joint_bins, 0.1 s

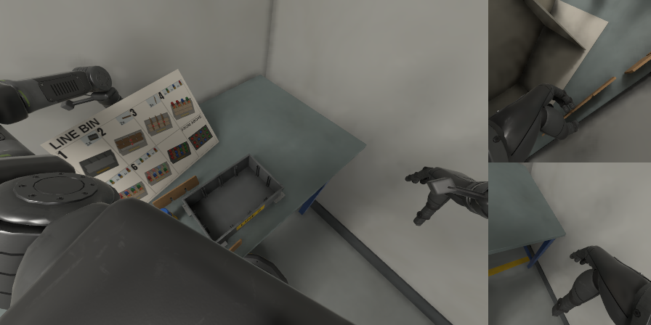R joints 66 68 -73 127 -129 67 -126, 422 -247 1031, 0 0 -100, 99 16 0, 96, tips 15 -12 123, 21 106 124, 4 106 125, -13 107 122, -28 104 102. L joints 46 88 -69 72 105 -64 -139, 324 669 928, 37 45 -82, 31 77 56, 24, tips 15 -27 124, 23 -66 125, 6 -66 125, -10 -40 66, -21 -39 60. Torso joints 395. Base. Head 28 56. Camera 53 35 1475, 49 26 -83, 47 -88 0

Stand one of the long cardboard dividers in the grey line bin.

128 128 128 128 128 128 128 255 128 128 128 128 128 128 128 128 128 128 128 128 128 128 128 125 128 126 128 130 132 126 63 128 128 128 128 128 128 128 128 128 128 128 128 128 128 128 128 128 128 128 128 128
